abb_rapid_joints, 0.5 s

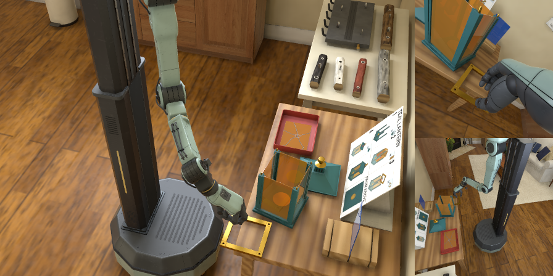R joints 59 2 84 33 -67 -63, 405 -320 89, 0 1 -100, 100 -6 0, 33, tips 19 30 149, 31 82 150, 8 83 150, -13 48 79. Torso joints 808. Base. Camera 619 -1318 1517, -20 68 -71, 96 27 -1
MoveAbsJ [58.9,1.9,84.5,32.7,-67.1,-63.1], vmax, fine, tool0;
g_MoveTo 33.3;
Set_thumb [19.1,30.2,149.0];
Set_index [30.9,82.5,149.9];
Set_middle [8.4,82.7,149.7];
Set_ring [-13.3,48.0,79.2];
Set_torso [808.5];
Set_base [0.0,0.0,0.0];

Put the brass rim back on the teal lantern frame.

MoveAbsJ [58.8,2.6,78.3,33.9,-62.0,-66.4], vmax, fine, tool0;
g_MoveTo 33.2;
Set_thumb [19.2,29.9,149.1];
Set_index [30.8,82.5,149.9];
Set_middle [8.4,82.8,149.7];
Set_ring [-13.3,48.0,79.3];
Set_base [0.1,0.0,0.0];
